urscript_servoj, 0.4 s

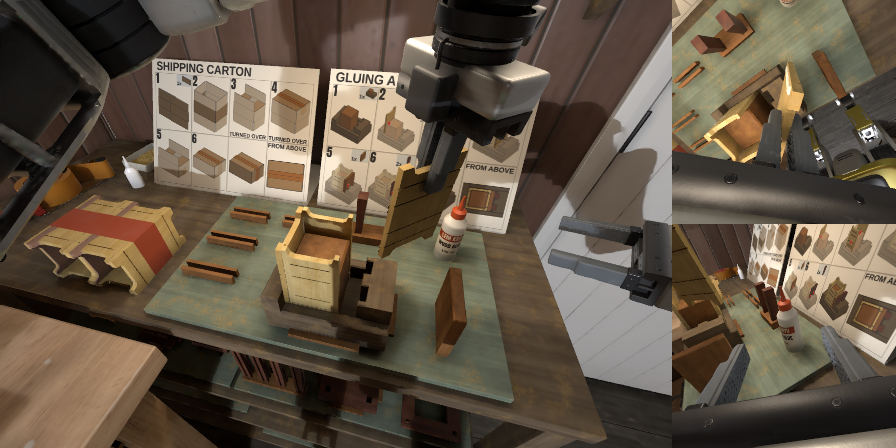R joints 13 40 4 101 108 -70 121, 474 -223 145, 41 89 -20, 91 -42 0, 75. L joints 112 9 -86 87 107 -101 32, 406 -15 260, 6 6 -100, -73 -67 -8, 7. Torso joints 431. Base. Head 14 42. Camera 121 20 431, 72 18 -67, 24 -97 0
servoj([0.2195, 0.6928, 0.0746, 1.7596, 1.8817, -1.2151, 2.1067]) # right
rq_move(81) # right
servoj([1.9510, 0.1592, -1.4940, 1.5105, 1.8713, -1.7678, 0.5552]) # left
rq_move(238) # left
set_torso([0.431])
set_base([0.000, 0.000, 0.0000])
set_head([0.2440, 0.7319])

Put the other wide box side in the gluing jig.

servoj([1.9392, 0.1947, -1.5004, 1.5447, 1.9099, -1.7392, 0.8537]) # left
rq_move(255) # left
set_base([0.000, 0.000, 0.0002])
